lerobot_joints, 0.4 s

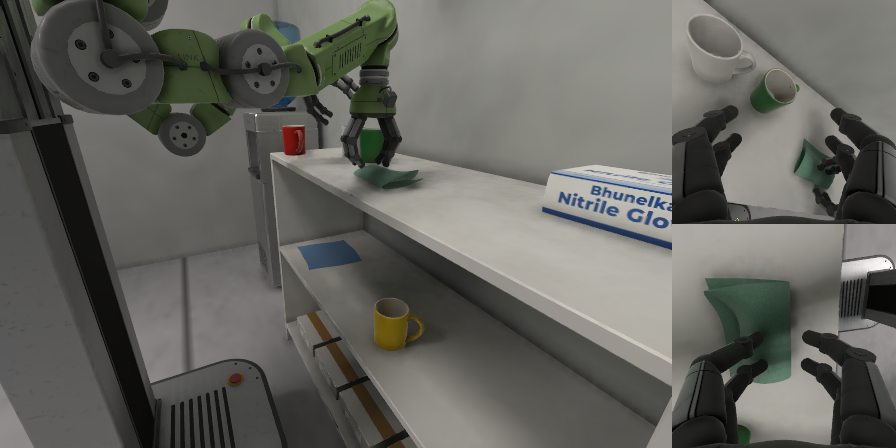R joints -20 -10 88 36 114 155 -40, 486 -49 899, -3 0 -100, -99 11 3, 41, tips 18 -29 146, 18 28 146, -18 28 146, -18 -28 146. L joints 7 -29 61 110 158 115 -96, 519 179 1013, 74 -19 -64, 26 -80 54, 104, tips 18 60 147, 18 -59 147, -18 -60 147, -18 60 147. Torso joints 639. Camera 124 -648 1018, 39 85 -36, 91 -42 -2
{"right_j1.pos": -19.8, "right_j2.pos": -9.6, "right_j3.pos": 87.8, "right_j4.pos": 35.7, "right_j5.pos": 114.5, "right_j6.pos": 154.9, "right_j7.pos": -39.8, "right_grip.pos": 33, "right_thumb_x.pos": 18.3, "right_thumb_y.pos": -29.1, "right_thumb_z.pos": 146.2, "right_index_x.pos": 18.4, "right_index_y.pos": 28.4, "right_index_z.pos": 145.7, "right_middle_x.pos": -18.4, "right_middle_y.pos": 28.1, "right_middle_z.pos": 145.7, "right_ring_x.pos": -18.4, "right_ring_y.pos": -28.1, "right_ring_z.pos": 145.6, "left_j1.pos": 6.7, "left_j2.pos": -29.0, "left_j3.pos": 61.2, "left_j4.pos": 110.1, "left_j5.pos": 158.0, "left_j6.pos": 115.3, "left_j7.pos": -96.1, "left_grip.pos": 82, "left_thumb_x.pos": 18.3, "left_thumb_y.pos": 60.0, "left_thumb_z.pos": 146.9, "left_index_x.pos": 18.4, "left_index_y.pos": -59.5, "left_index_z.pos": 146.9, "left_middle_x.pos": -18.4, "left_middle_y.pos": -59.9, "left_middle_z.pos": 146.6, "left_ring_x.pos": -18.4, "left_ring_y.pos": 59.9, "left_ring_z.pos": 146.5, "t1.pos": 639.4}

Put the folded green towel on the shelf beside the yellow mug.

{"right_j1.pos": -20.0, "right_j2.pos": -11.3, "right_j3.pos": 82.5, "right_j4.pos": 41.3, "right_j5.pos": 117.5, "right_j6.pos": 151.7, "right_j7.pos": -36.3, "right_grip.pos": 35, "right_thumb_x.pos": 18.3, "right_thumb_y.pos": -30.1, "right_thumb_z.pos": 146.2, "right_index_x.pos": 18.4, "right_index_y.pos": 30.4, "right_index_z.pos": 146.7, "right_middle_x.pos": -18.4, "right_middle_y.pos": 30.1, "right_middle_z.pos": 146.7, "right_ring_x.pos": -18.4, "right_ring_y.pos": -30.1, "right_ring_z.pos": 146.6, "left_j1.pos": 6.6, "left_j2.pos": -28.9, "left_j3.pos": 61.1, "left_j4.pos": 110.0, "left_j5.pos": 158.0, "left_j6.pos": 115.3, "left_j7.pos": -96.1, "left_grip.pos": 83, "left_thumb_x.pos": 18.3, "left_thumb_y.pos": 60.2, "left_thumb_z.pos": 146.9, "left_index_x.pos": 18.4, "left_index_y.pos": -60.3, "left_index_z.pos": 146.7, "left_middle_x.pos": -18.4, "left_middle_y.pos": -60.3, "left_middle_z.pos": 146.4, "left_ring_x.pos": -18.4, "left_ring_y.pos": 60.5, "left_ring_z.pos": 146.3, "t1.pos": 639.4}
